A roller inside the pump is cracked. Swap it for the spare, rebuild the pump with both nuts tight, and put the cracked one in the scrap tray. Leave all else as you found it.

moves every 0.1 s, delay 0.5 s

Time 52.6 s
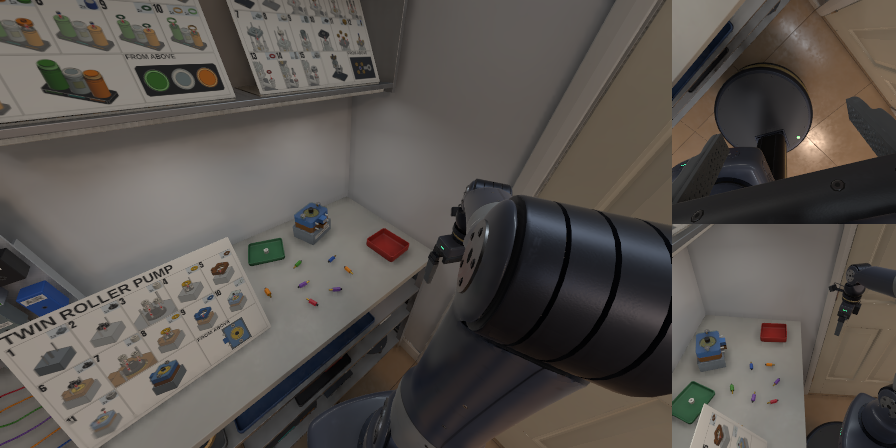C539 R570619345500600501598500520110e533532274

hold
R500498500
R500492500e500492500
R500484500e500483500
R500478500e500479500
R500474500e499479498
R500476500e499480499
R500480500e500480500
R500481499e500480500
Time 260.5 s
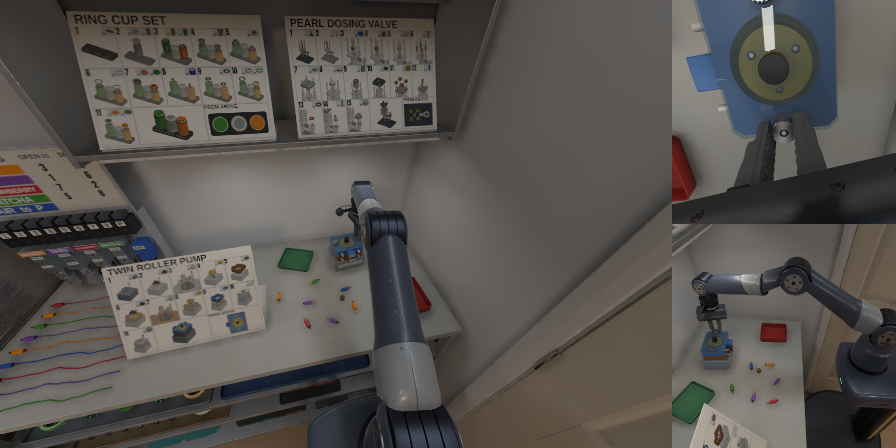C539 R521666432500600500478500597018e525587350

R500499499500558499500
R500499499501558499500
R500499499501558499500
R500499499500559499500
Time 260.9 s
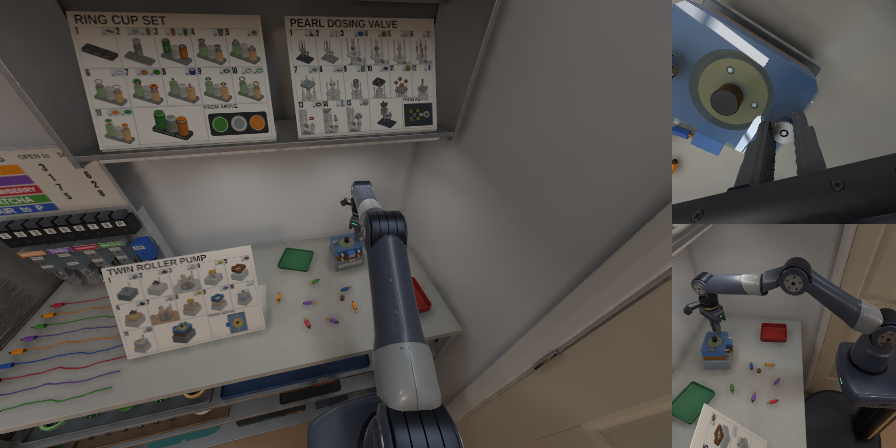C539 R521666432500600500562500579018e525587350

R500499499500558499500
R500499499500559499500
R500499499500558499500
R500499499500558499500
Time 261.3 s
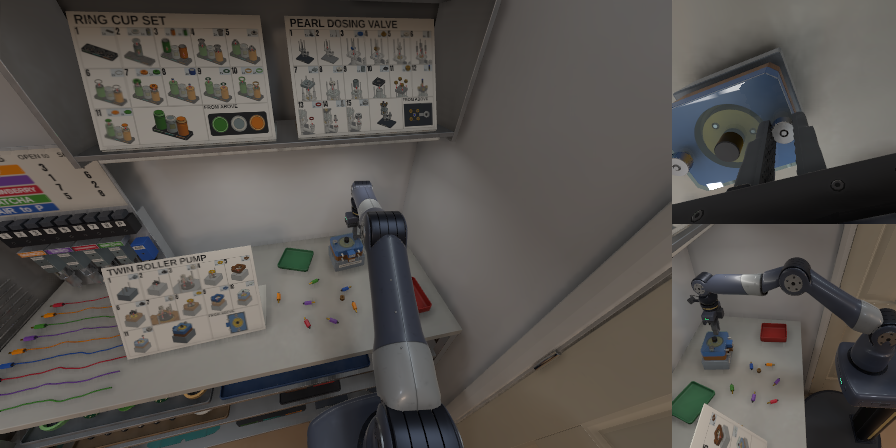C539 R521666432500600500600500501018e525587350

R500499499500559499500
R500499499500559499500
R500499499500559499500
R500499499500558499500
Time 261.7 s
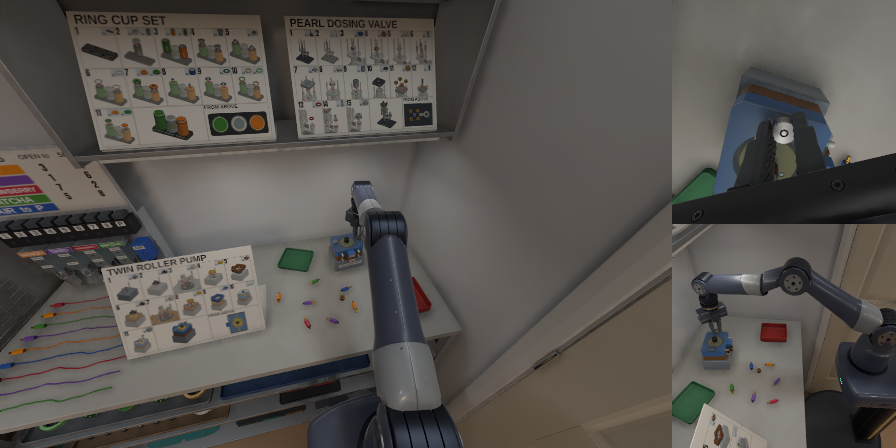C539 R521666432499600500564500423018e525587350

R500499499500558499500
R500499499500559499500
R500499499500554499500
R500499499500533499500
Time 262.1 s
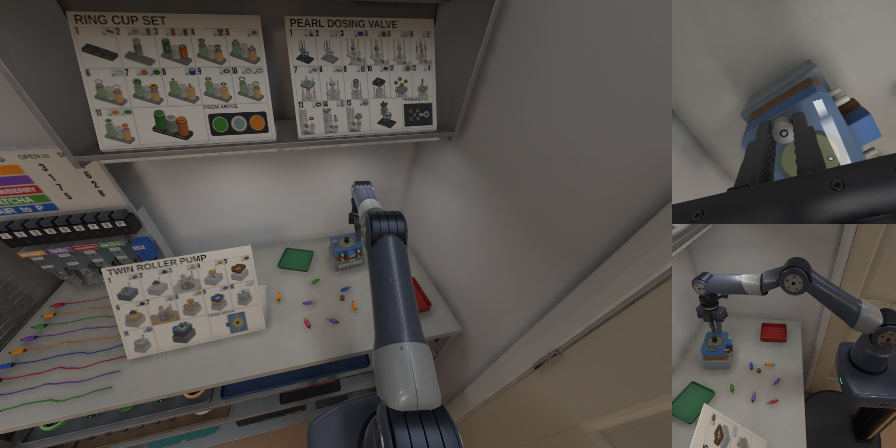C539 R521666432499600500480500402018e525587350

R500499499500512499500
hold
hold
R500499499500477500510
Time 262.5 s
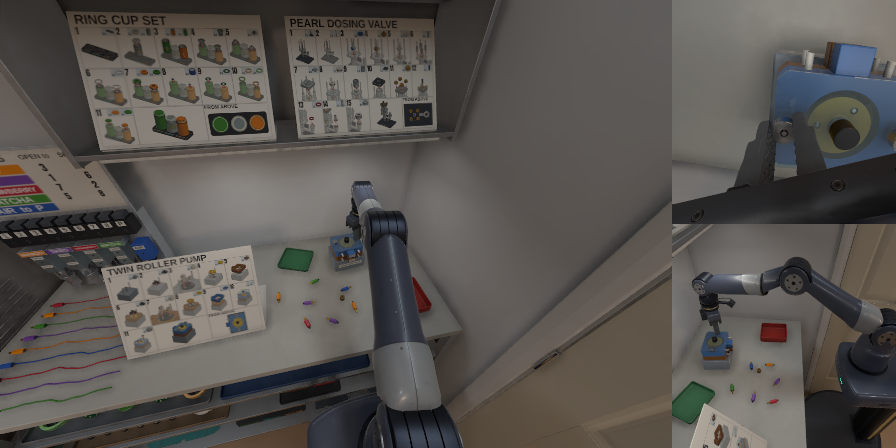C539 R521666432499600500412500453018e525587350

R500499499500454500509
R500499499500445500500
R500499499500445500500
R500499499500445501500
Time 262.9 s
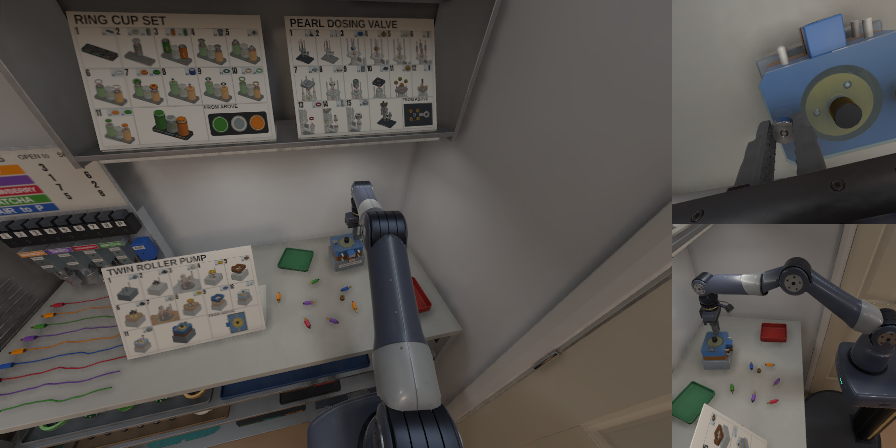C539 R521666432500600500404500472018e525587350

R500499499500445501500
R501500499500445500500
R501500499500446500500
R500499499500446500500
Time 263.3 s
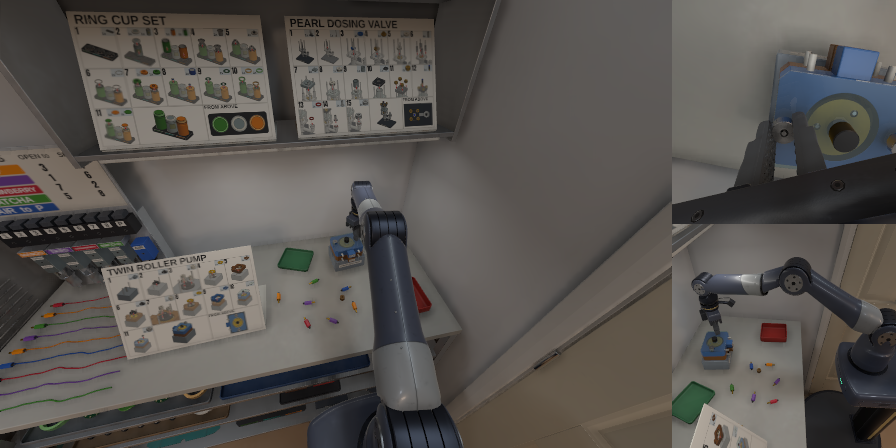C539 R521666432500600500442500419018e525587350

R500499499500446500500
R500499499499444501500
R501499499499445501500
R501499499500445500500
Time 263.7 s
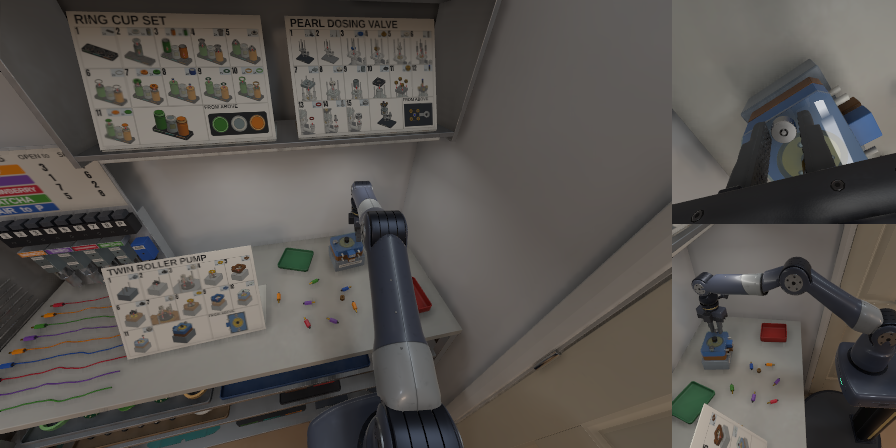C539 R521666432500600500522500402027e525587350

R500499499500445500500
R500499499500445500500
R501500499500445501500
R501499499500446501500
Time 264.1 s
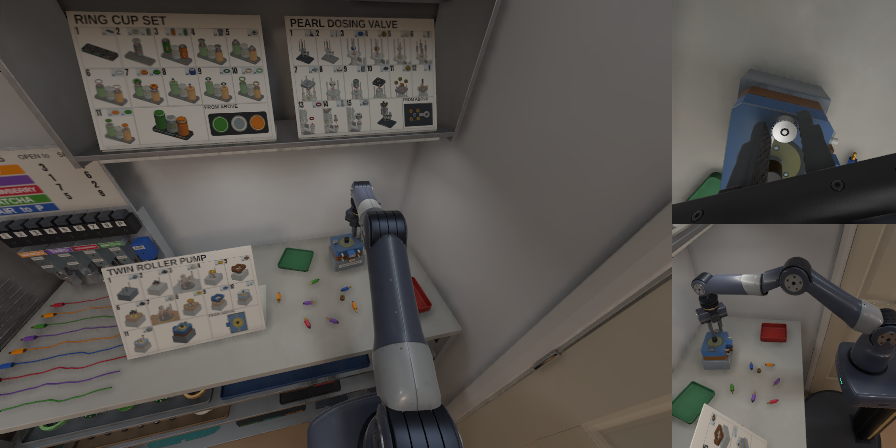C539 R521666432500600500587500451027e525587350

R500499499500446500500
R500499499500445500500
R500499499500449500500
R501499499500468500500
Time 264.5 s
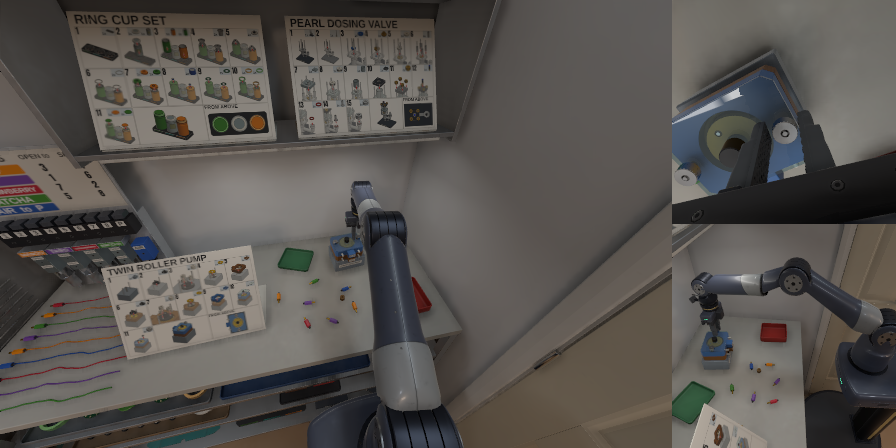C539 R521666432500600500595500532027e525587350

hold
hold
hold
R500500499500523500473
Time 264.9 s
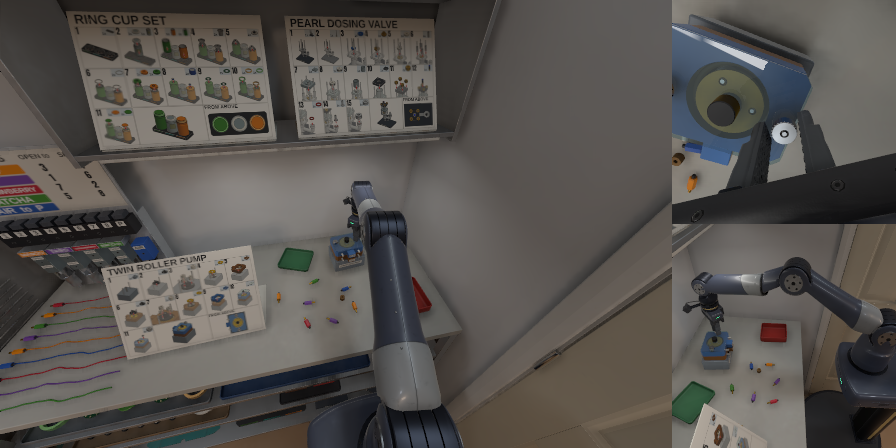C539 R521666432500600500540500591027e525587350

R500500499500546500500
R500499499500555500500
R500499499500555500500
R500499499500554499500
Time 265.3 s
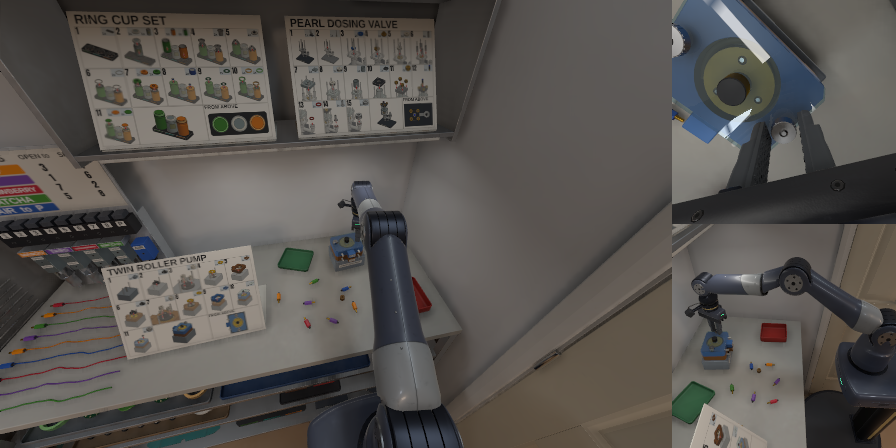C539 R521666432500600500523500597027e525587350

R500499499500555499500
R500498499501556499500
R500498499501555499500
R500498499500555499500
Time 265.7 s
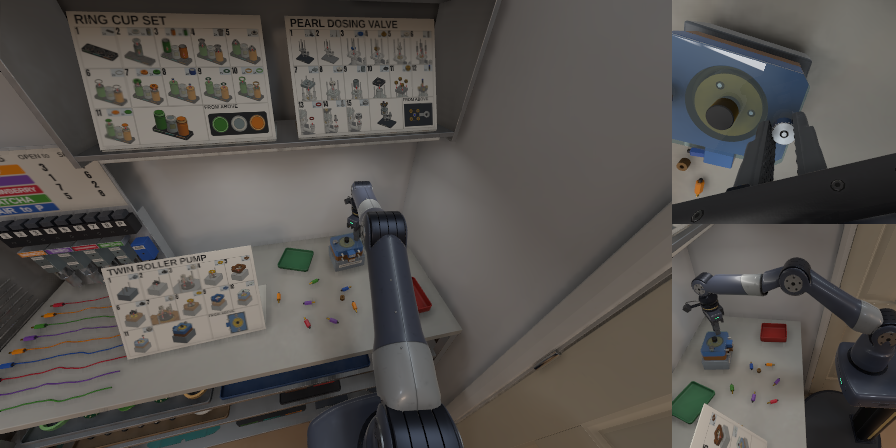C539 R521666432500600500578500563018e525587350

R500498499500555499500
R500498499500554499500
R500498499500554499500
R500498499500555499500
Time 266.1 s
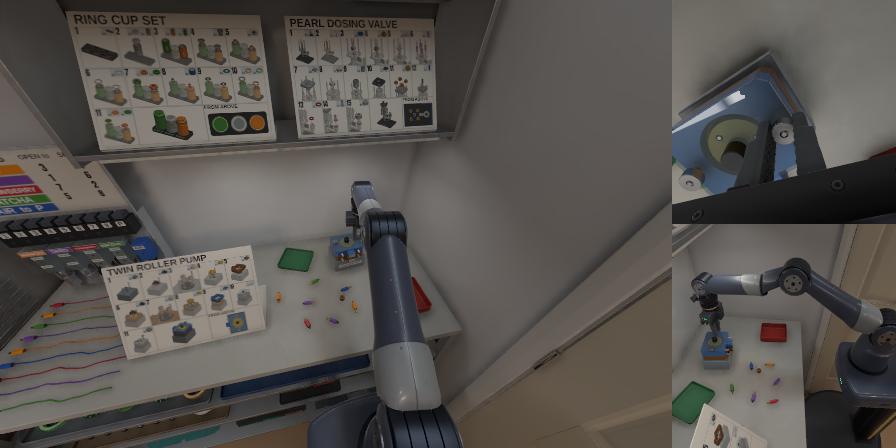C539 R521666432500600500599500484018e525587350

R500498499500556499500
R500498499500556499500
R500498499500555499500
R500498499500554499500
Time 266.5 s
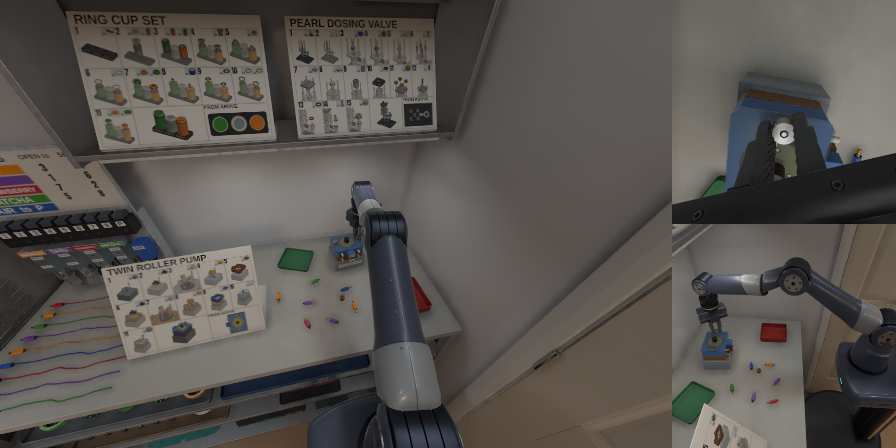C539 R521666432500600500555500416018e525587350

R500498499500555499500
R500498499500556499500
R500498499501552499500
R500499499500493500500
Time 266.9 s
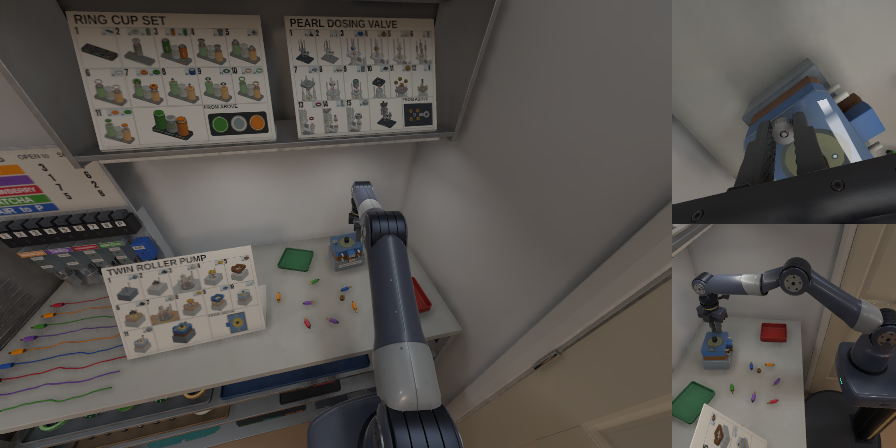C539 R521666432499600500474500404018e525587350

hold
hold
hold
hold
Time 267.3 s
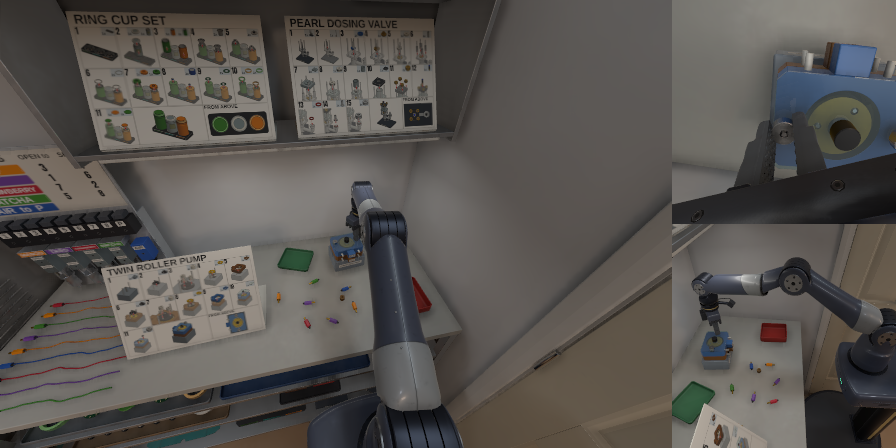C539 R521666432500600500411500454018e525587350

R500499499500499500511
hold
hold
hold
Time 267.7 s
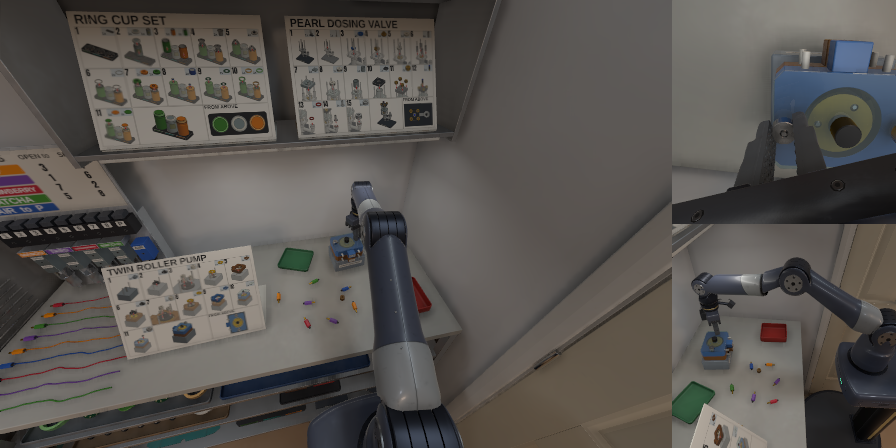C539 R521666432500600500420500441018e525587350

R501498498
R501485498500499500500
R500472495500495500500
R495473482500479501500
R490483468500462501500
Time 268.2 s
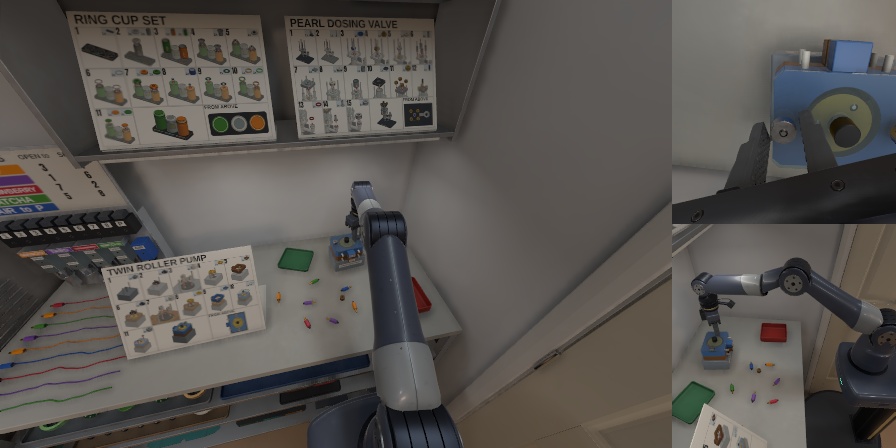C539 R521666432500600500420500440029e525587350

R488494461500454500500
R489502461500452500500
R489508462500451501500
R489512463500450501500
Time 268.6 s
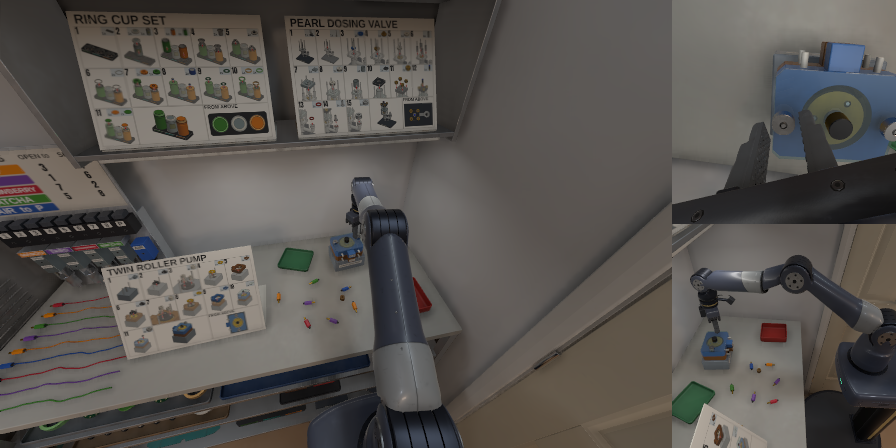C539 R521659431500600500425500434029e525580346

R490516465500451500500
R490519467500451500500
R490521467499451500500
R491523467499451500500
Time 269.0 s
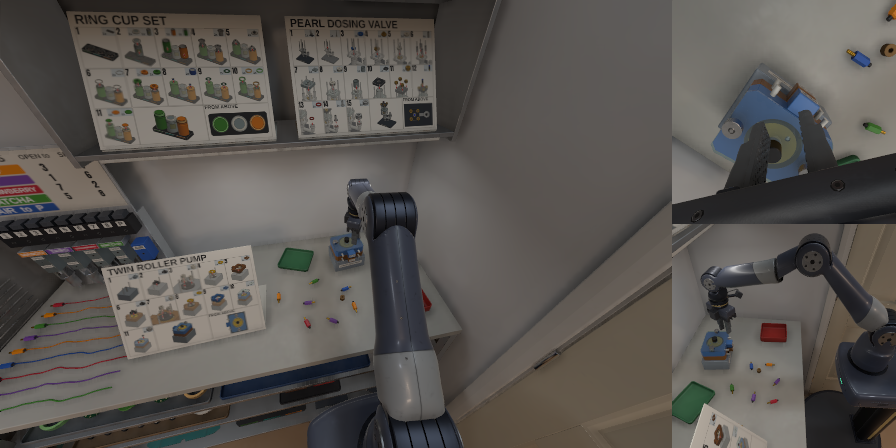C539 R516657415500600500485500401029e523564335

R490524468500451501500
R490524467500450501500
R491525469499452500500
R492527471499455500500
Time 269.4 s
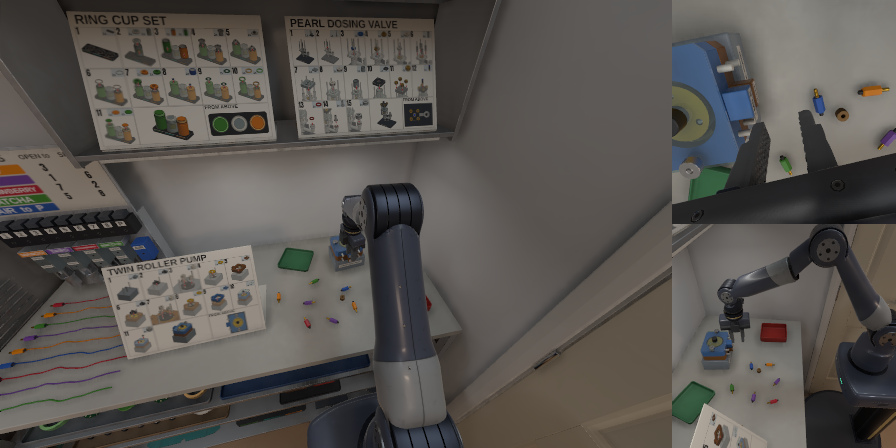C539 R511665400500600501558501418029e520558329

R494527479500468501500
R497524488500483501500
R499514495500493500500
R500504498
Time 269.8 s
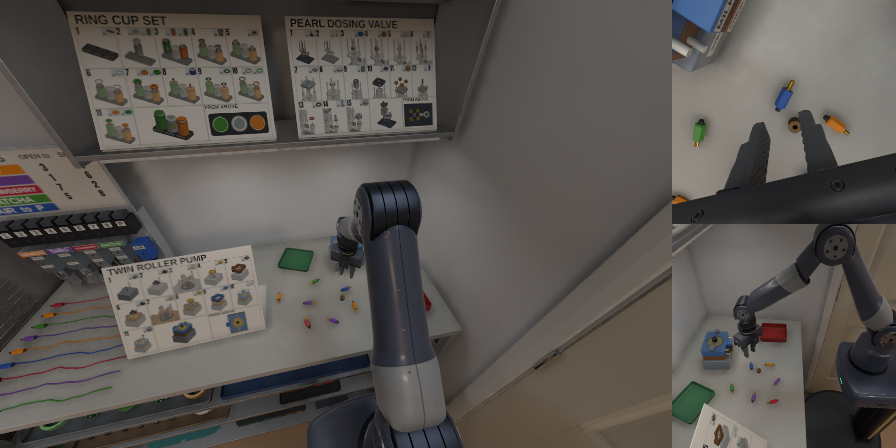C539 R506676386500600501598500479029e517556327

hold
hold
R501508500
R500515500
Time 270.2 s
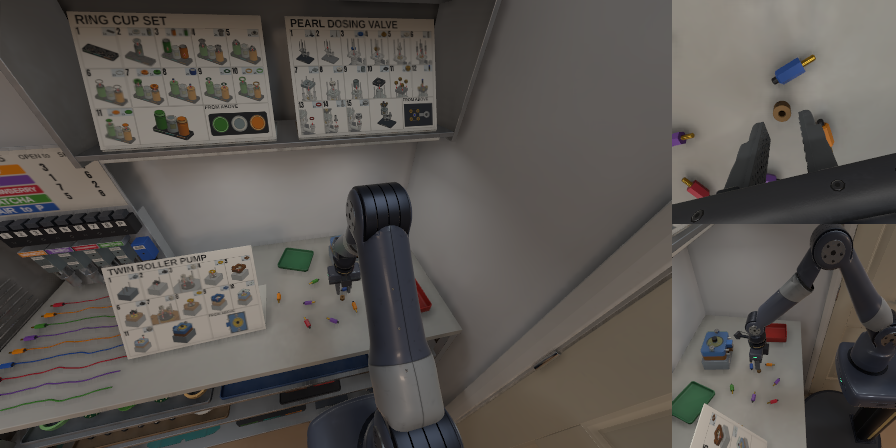C539 R504688378499600500598501520029e515560330

R500517500
R500514500
R501508500
hold
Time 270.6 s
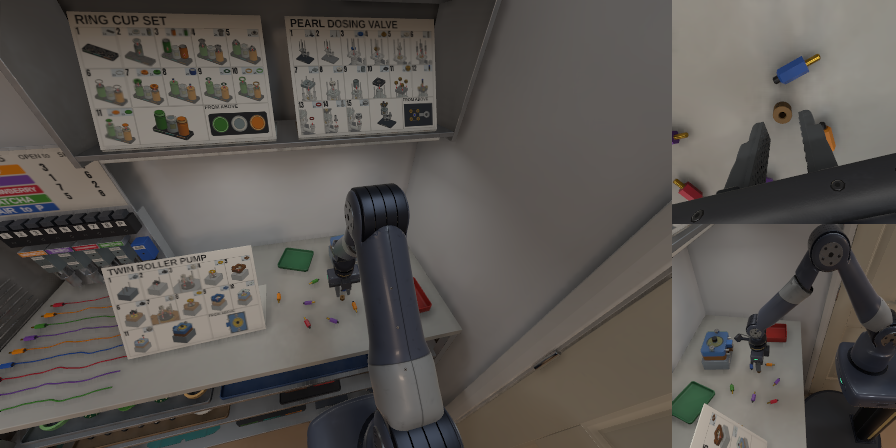C539 R504689378500600500598500521029e515560331

hold
R500500499
R500500499500500500483
hold
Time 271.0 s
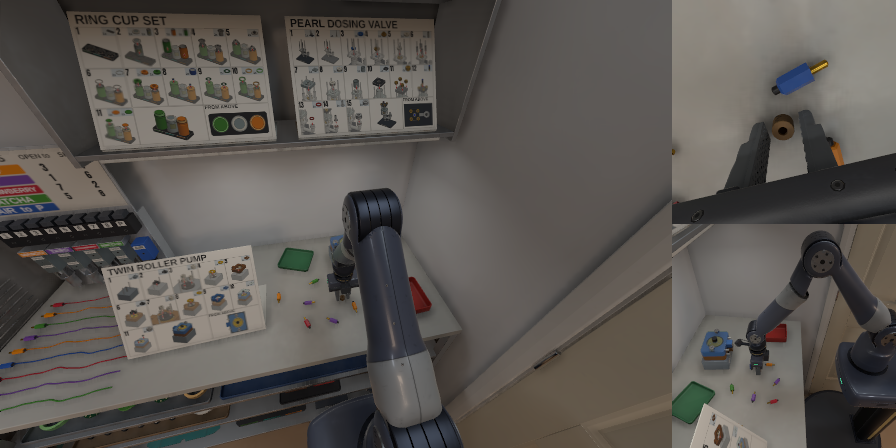C539 R504695378500600500598500521029e514564334

hold
hold
R501497499
R501484499500500500493
R504470499500501500500
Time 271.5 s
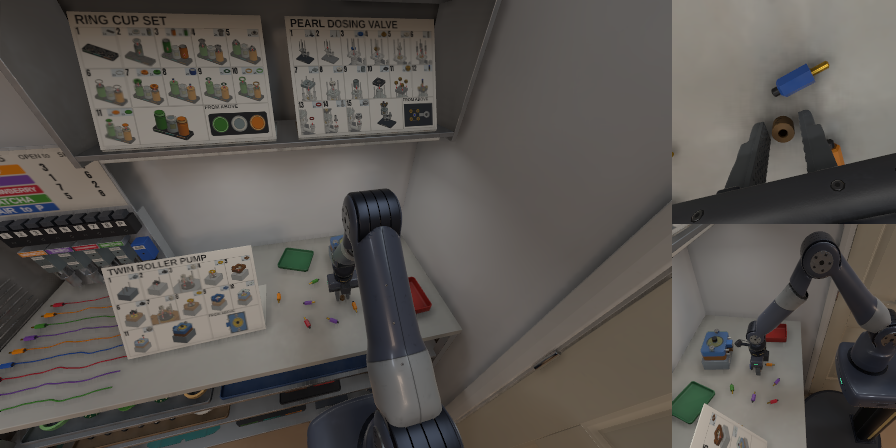C539 R504696378500600500598500521020e514565335

R518467499500505500500
R535473499500510500500
R547484500500513500500
R553493500500515500500
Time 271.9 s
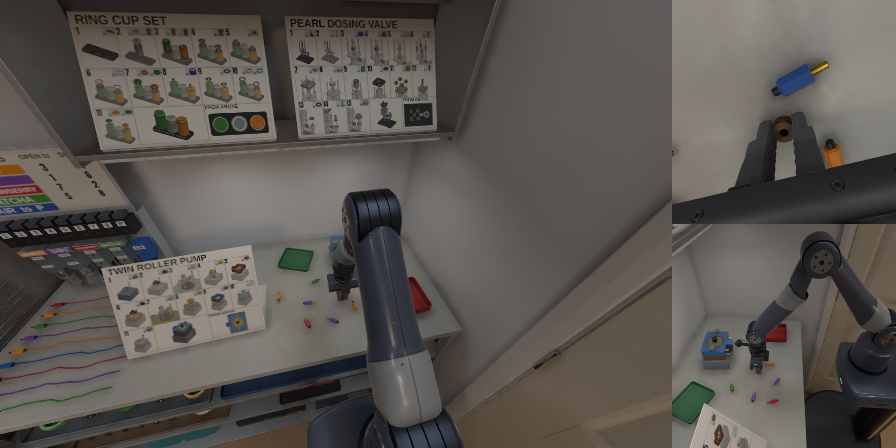C539 R504694378500600500598500521017e514563333

R556497500500515500500
R557498500499515499500
R557498500499516499500
R555497500500516499500
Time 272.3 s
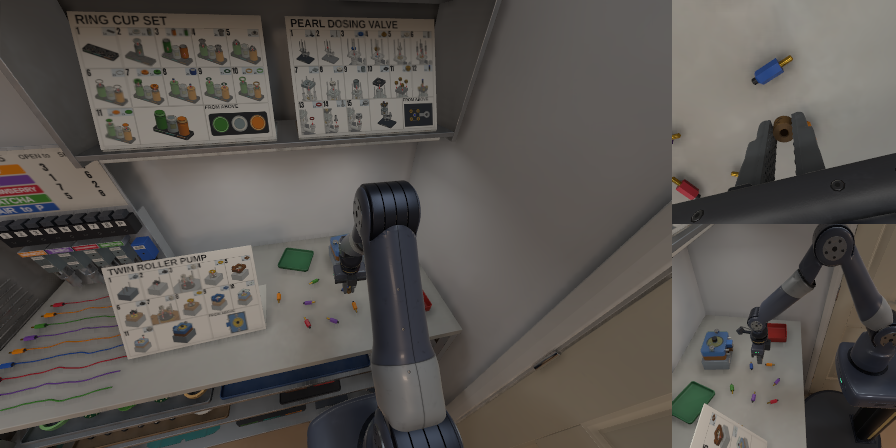C539 R514682379499600500599501510017e523555327

R556497500501515499500
R552499500500514499500
R539504499500511500500
R524509499500507500500
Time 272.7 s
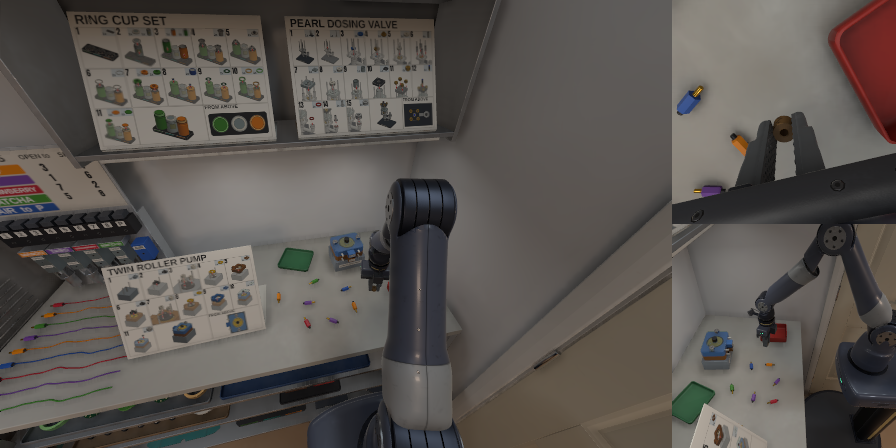C539 R539681379499600499599501487017e536555327

R510507500
R503502500
hold
hold
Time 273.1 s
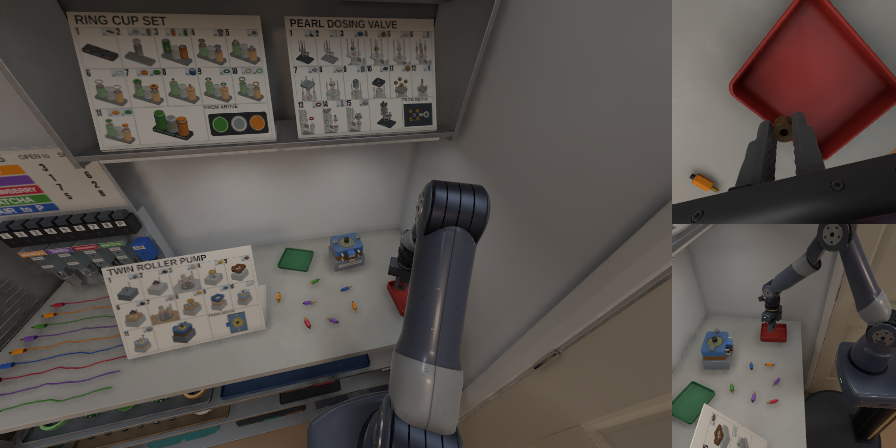C539 R562680379500600500594500465017e548557326

hold
hold
hold
R499500500
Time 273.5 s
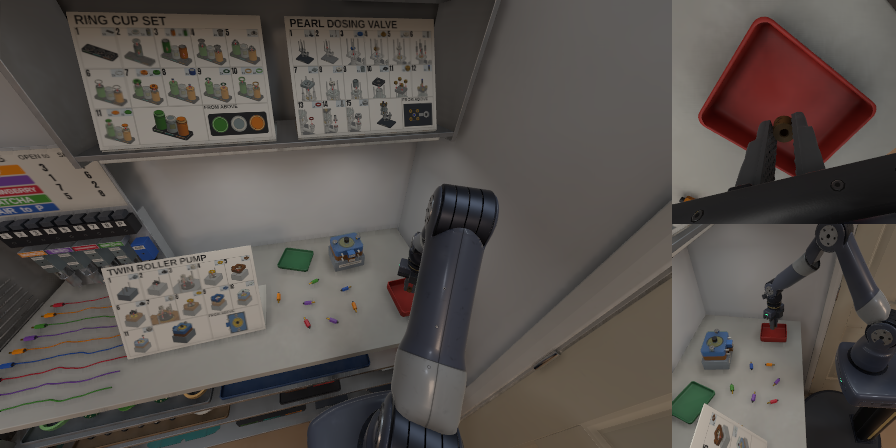C539 R566683379500600500592500462017e550559327

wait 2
R500499499
hold
R500505499
R500516499
R500522499
R500521499
R500517498
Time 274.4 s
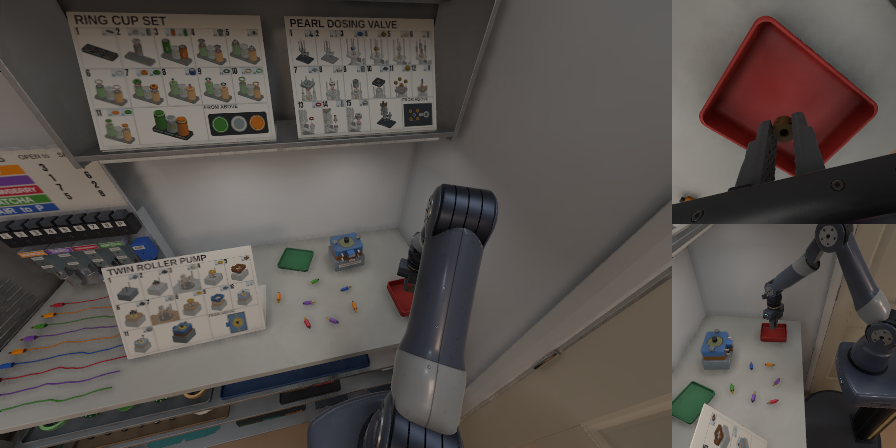C539 R566683379500600500592500462017e549559327

R500513499
R500507499
hold
hold
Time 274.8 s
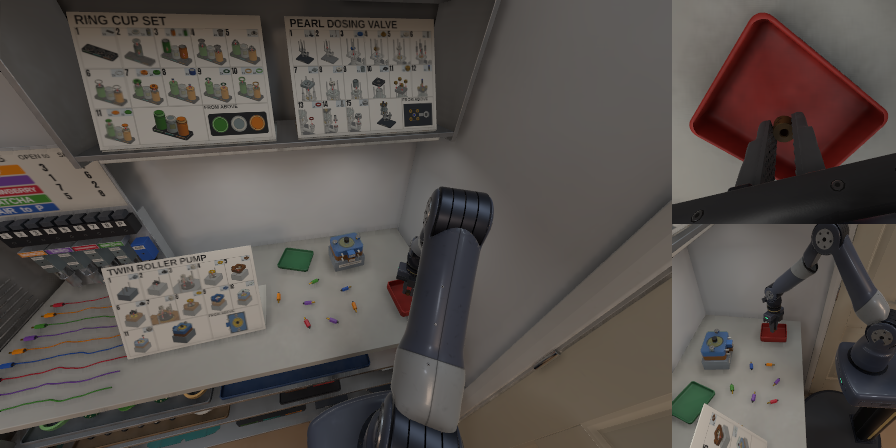C539 R566690379499600500592500462017e551563332

R500499499
hold
hold
hold
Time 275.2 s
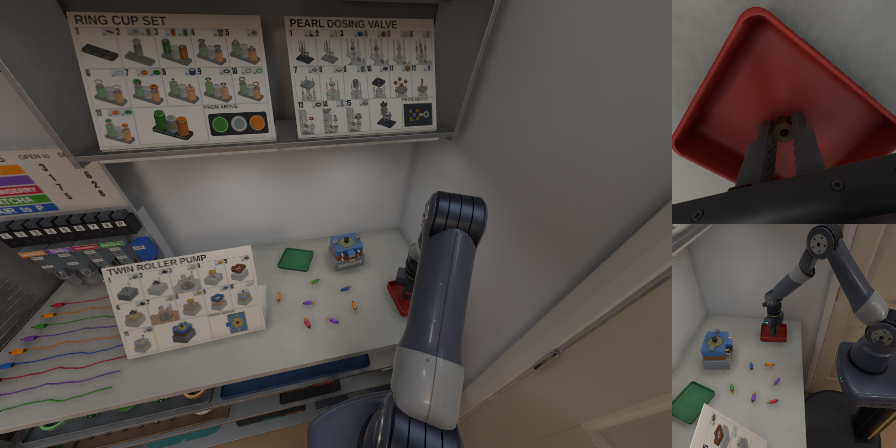C539 R566695379500600500592500462017e551566333

R500500500500500500511
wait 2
R500499499
R500493499
R500479499
R499463499
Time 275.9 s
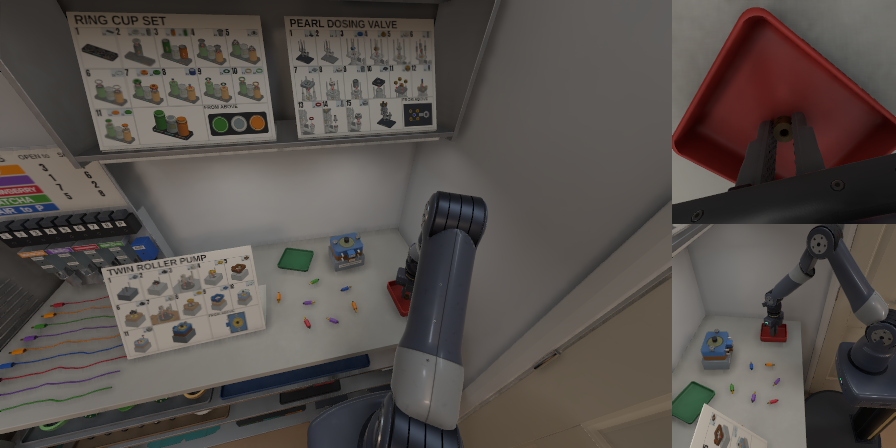C539 R566695379500600500592500462026e551566333

R499451499
R500450499
R501459499
R500472499
